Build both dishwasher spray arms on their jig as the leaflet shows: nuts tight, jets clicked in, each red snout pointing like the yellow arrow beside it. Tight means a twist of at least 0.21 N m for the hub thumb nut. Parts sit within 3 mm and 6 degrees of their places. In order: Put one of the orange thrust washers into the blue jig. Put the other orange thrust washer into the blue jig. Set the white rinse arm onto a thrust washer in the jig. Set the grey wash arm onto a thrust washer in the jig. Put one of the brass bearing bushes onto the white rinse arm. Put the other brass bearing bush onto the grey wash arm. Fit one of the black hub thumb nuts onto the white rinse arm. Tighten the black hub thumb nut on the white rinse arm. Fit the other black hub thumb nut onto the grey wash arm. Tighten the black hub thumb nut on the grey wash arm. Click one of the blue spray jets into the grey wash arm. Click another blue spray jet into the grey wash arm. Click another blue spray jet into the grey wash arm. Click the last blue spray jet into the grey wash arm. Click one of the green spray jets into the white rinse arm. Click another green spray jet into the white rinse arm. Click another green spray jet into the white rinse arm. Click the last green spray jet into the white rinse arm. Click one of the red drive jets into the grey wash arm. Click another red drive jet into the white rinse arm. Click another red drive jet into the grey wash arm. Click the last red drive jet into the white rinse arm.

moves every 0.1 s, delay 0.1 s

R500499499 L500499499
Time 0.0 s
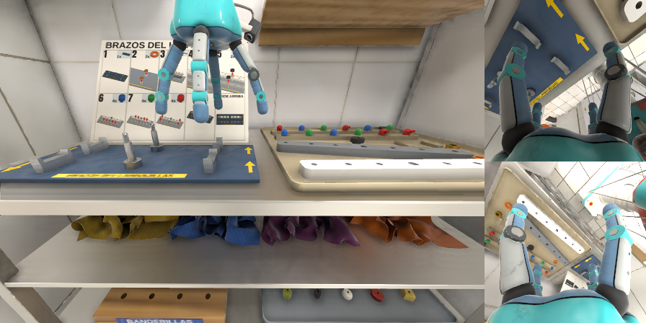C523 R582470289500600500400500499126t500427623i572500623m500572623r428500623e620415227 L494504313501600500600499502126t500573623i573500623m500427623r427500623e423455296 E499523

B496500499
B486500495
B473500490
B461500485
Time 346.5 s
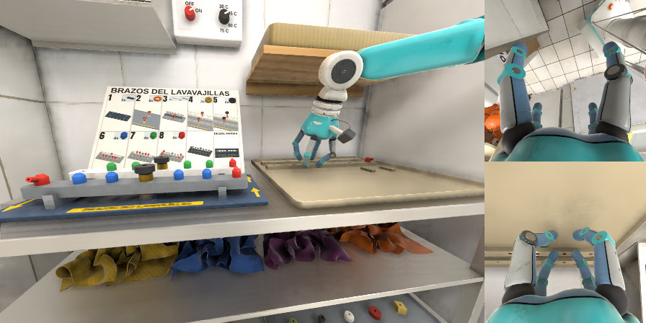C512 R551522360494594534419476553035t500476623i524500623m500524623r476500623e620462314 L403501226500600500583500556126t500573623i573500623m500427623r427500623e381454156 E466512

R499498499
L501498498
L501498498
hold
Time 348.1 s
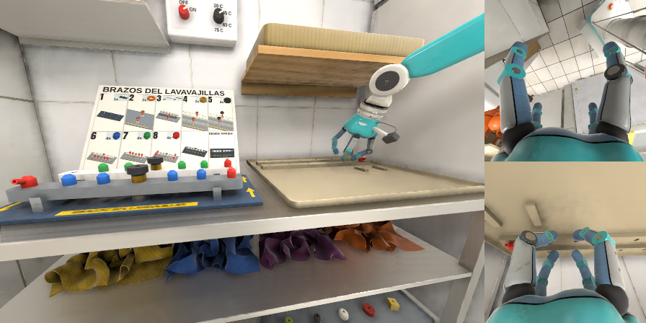C512 R591521380489589544420466549035t500476623i524500623m500524623r476500623e627445296 L403501225500600501583500556126t500573623i573500623m500427623r427500623e381454156 E466512

R543496529505500501500
R538498528499501499500
R532500525493501496500
R522503518490500495500
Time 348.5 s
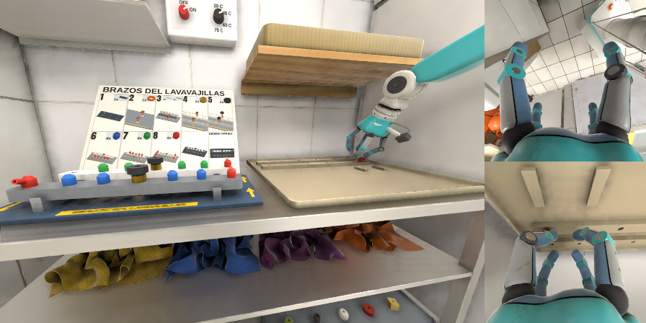C512 R607520391489589544420466550035t500476623i524500623m500524623r476500623e627449298 L403501225500600501582500557126t500573623i573500623m500427623r427500623e381454156 E466512

R514503511490500495500
R507501504494501497500
hold
hold
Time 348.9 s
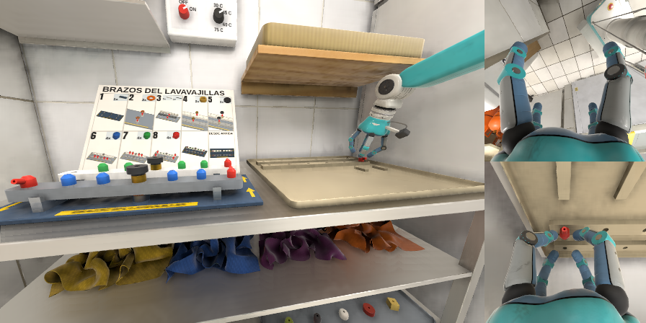C512 R612522395494594533419476553035t500476623i524500623m500524623r476500623e625456306 L403501225500600501583500557126t500573623i573500623m500427623r427500623e381454156 E466512

R500499500
R501499500499500499500
R501501501494500499500
R501502502488500498500
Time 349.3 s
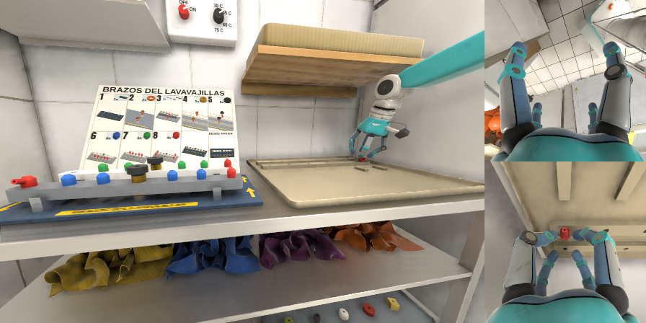C512 R613523395495595530419479554035t500476623i524500623m500524623r476500623e625458308 L403501225500600501583500556126t500573623i573500623m500427623r427500623e381454156 E466512

R500504503484499497500
R500506502483499497500
R500508501485500498500
R500509501488500498500
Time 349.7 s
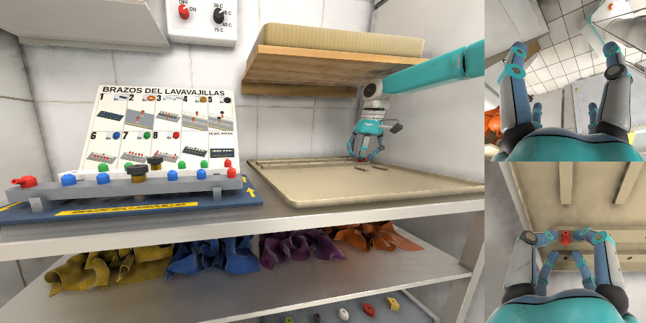C512 R612525395498600509418493556035t500476623i524500623m500524623r476500623e619466317 L403501225500600501583500556126t500573623i573500623m500427623r427500623e381454156 E466512

R500505500493500498500
hold
hold
R500499500500500500500t500504500i496500500m500495500r503500500
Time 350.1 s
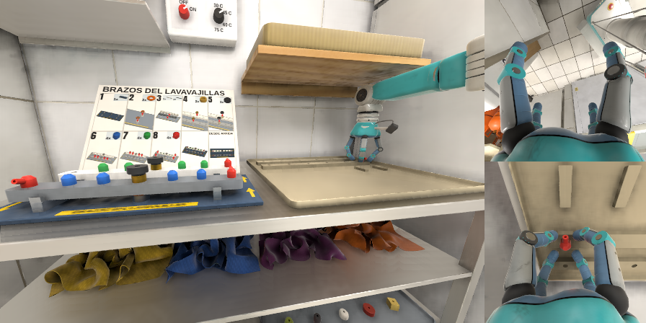C512 R612527395500600500418500557035t500476623i524500623m500524623r476500623e614471322 L403501225500600501582500557126t500573623i573500623m500427623r427500623e381454156 E466512

R500499500t500505500r504500500
Rt500500499i496500500m500494500
R500499500t500499499i495500500m500494499r504500500
Rm500494499r504500500
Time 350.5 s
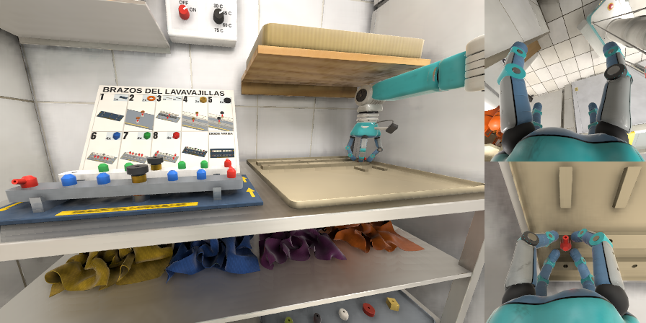C512 R612527395500600500418500557029t500477623i521500623m500519623r479500623e613471323 L403501225500600501583500557126t500573623i573500623m500427623r427500623e381454156 E466512

Ri495500500m500495500r504500500
Ri495500500m500496500r504500500
Ri495500500m500496500r504500500
Ri495500500m500495500r504500500
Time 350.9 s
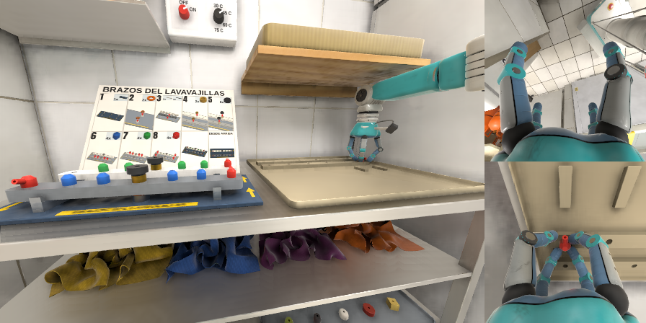C512 R612527395500600500418500557024t500476623i515500623m500513623r484500623e614471323 L403501225500600501583500556126t500573623i573500623m500427623r427500623e381454156 E466512

Ri499500500m500495500r504500500
Ri501500500m500500499r505500500
Rm500501499r503500500
Rt500504499i491500496m500491496r507500496
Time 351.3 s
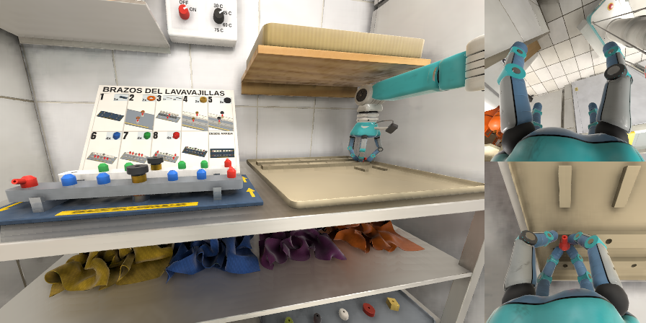C512 R612527395500600500418500557023t500476623i515500623m500512623r487500624e614471323 L403501225500600501583500556126t500573623i573500623m500427623r427500623e381454156 E466512

Rt500509497i483500492m500483492r513500492
Rt500513494i478500488m500479488r518500488
Rr517500489
Rt500506497r516500490
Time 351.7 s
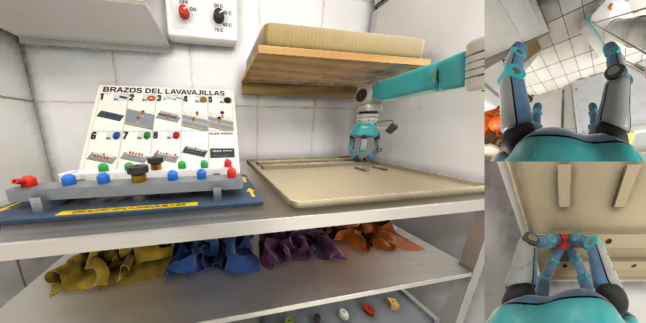C512 R612527395500600500418500557012t500483620i513500623m500508622r489500622e614471323 L403501225500600501583500556126t500573623i573500623m500427623r427500623e381454156 E466512

hold
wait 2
Rt500503499i489500495m500491495r508500496
Rt500500499i499500500m500499500r501500500
Rt500499500i501500500m500501500r499500500
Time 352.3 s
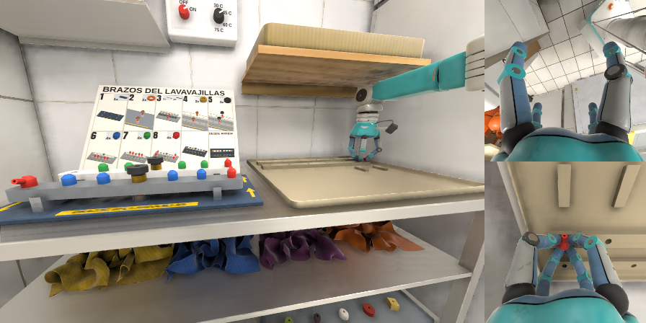C512 R612527395500600500418500557013t500482621i513500623m500508622r489500622e614471323 L403501225500600501583500557126t500573623i573500623m500427623r427500623e381454156 E466512

Rt500497500i503500500m500502500r498500500
Rt500496500i503500499m500503499r497500499
Rt500494501i509500500m500509500r490500500
Rt500496502i511500500m500515500r490500501
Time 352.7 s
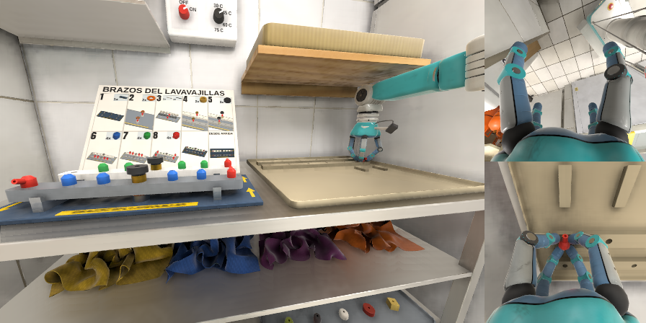C512 R612527395500600500418500557020t500479621i516500623m500512622r486500622e614471323 L403501225500600501583500557126t500573623i573500623m500427623r427500623e381454156 E466512

Rt500499502m500512501
R500496500i507500501m500507501r495500501
R500491500501500500500t500500501
R500488499505500501500i500500501
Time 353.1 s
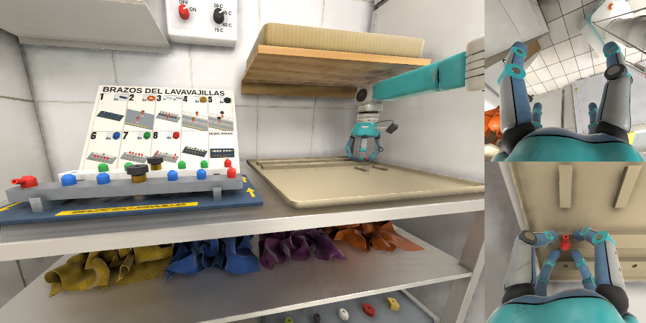C512 R612527395500600500418500557034t500476623i526500623m500524623r477500623e614471322 L403501225500600501583500557126t500573623i573500623m500427623r427500623e381454156 E466512

R500489498510500502500i498500500
R501492497514500502500
R500494497515500503500
R499495498515500503500
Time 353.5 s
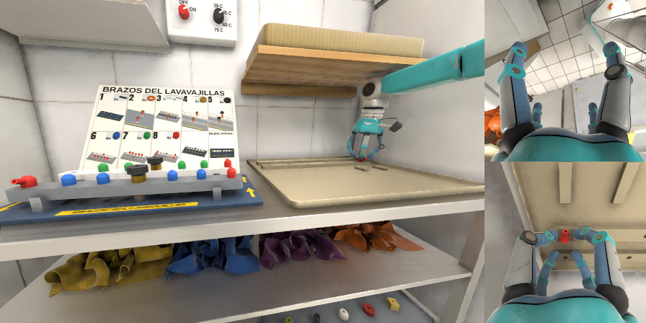C512 R613524395499599513418491556035t500476623i526500624m500524623r476500623e620465316 L403501225500600501583500557126t500573623i573500623m500427623r427500623e381454156 E466512

R500495498514501503500i499500500
R501496498511501502500
R500497498505500501500
hold
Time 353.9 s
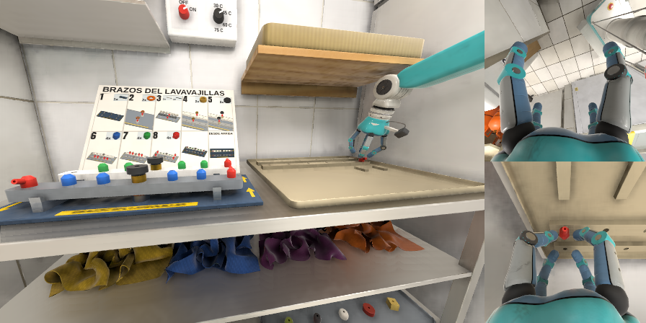C512 R612522395495594533419477554035t500476623i525500623m500524623r476500623e625457307 L403501225500600501583500557126t500573623i573500623m500427623r427500623e381454156 E466512

hold
hold
R501500500493502500500
R502502501487503499500
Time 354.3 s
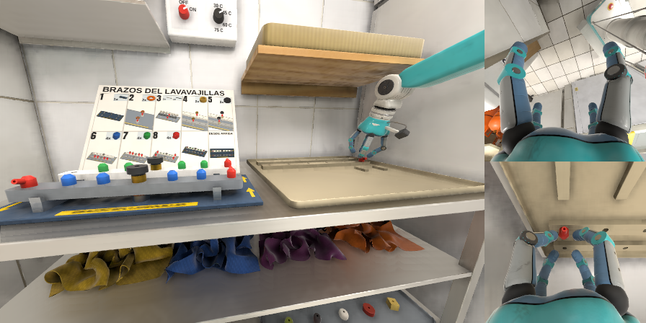C512 R612522394495594533419477554035t500476623i524500623m500524623r476500623e625458308 L403501225500600501583500556126t500573623i573500623m500427623r427500623e381454156 E466512

R502504501484504498500
R501504500483504498500
R501506500484503498500
R500508501487501498500
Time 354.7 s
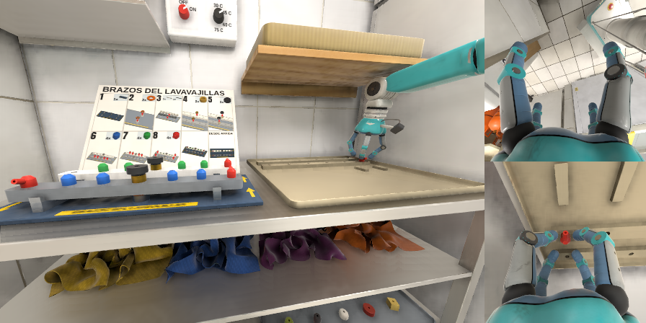C512 R613524394498599512422491562035t500476623i524500623m500524623r476500623e620466316 L403501225500600501583500557126t500573623i573500623m500427623r427500623e381454156 E466512

R500506500
R500501499498500499500
hold
Rt500504500i495500500m500496500r504500500
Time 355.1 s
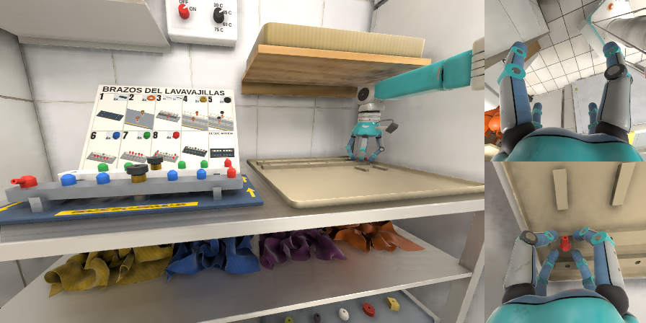C512 R613527394500600500422500563035t500476623i524500623m500524623r476500623e615471322 L403501225500600501583500557126t500573623i573500623m500427623r427500623e381454156 E466512

Rt500505500i494500500m500495500r505500500
Rt500505500i494500500m500495500r505500500
Rt500505500i494500500m500494500r505500500
Rt500505500i494500500m500495500r505500500
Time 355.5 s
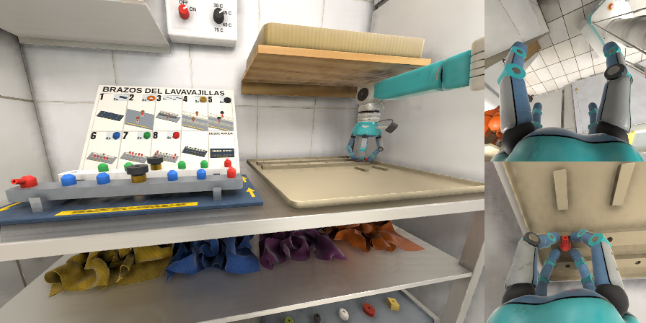C512 R613527394500600500422500563025t500481623i519500624m500520623r480500623e615471322 L403501225500600501583500557126t500573623i573500623m500427623r427500623e381454156 E466512

Rt500505500i494500500m500494500r505500500
Rt500505500i494500500m500494500r505500500
Rt500505500i494500500m500494500r505500500
Rt500500499i498500499m500499499r506500500
